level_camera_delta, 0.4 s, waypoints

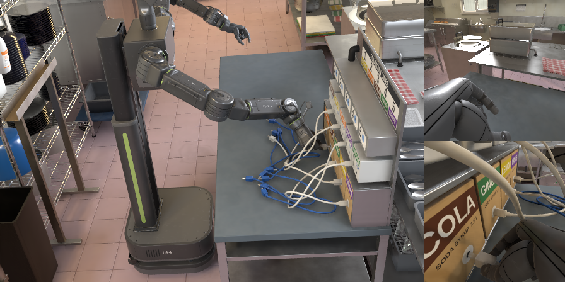R 327 1128 1604, 65 75 11, 1 14 -99, 3, tips 14 28 104, 13 50 105, 6 38 53, -9 36 47, -18 35 42. L 80 950 2283, 41 76 -50, -78 0 -63, 17, tips 13 -19 104, 13 -60 105, 5 -37 62, -8 -34 56, -18 -33 50. Base. Camera 1178, -5 55 83, 100 9 0

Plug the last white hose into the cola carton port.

R505499500500500500497t502528487i505474487m500500500r500499500l500500500 L500500500500500500500t500500500i500501500m500500500r500500500l500500501 B500500500
